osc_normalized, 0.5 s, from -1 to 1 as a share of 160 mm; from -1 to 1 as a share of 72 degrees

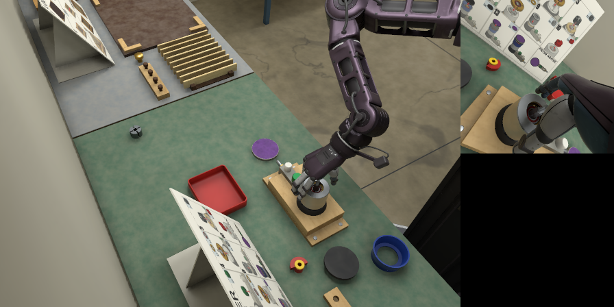R 447 -190 104, 0 1 -100, 99 -14 0, 81, tips 12 -8 104, 20 85 106, 5 86 105, -8 34 56, -18 33 50. Base. Camera 873 152 861, -31 -54 -78, -87 50 0

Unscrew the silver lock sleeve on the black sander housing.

[0.012, 0.019, 0.001, 0.006, -0.007, -0.379, -0.71, 0.000, 0.044, 0.008, 0.000, -0.035, -0.001, 0.000, -0.051, 0.004, 0.000, 0.000, 0.000, 0.000, 0.000, 0.000, 0.000, 0.000, 0.000]
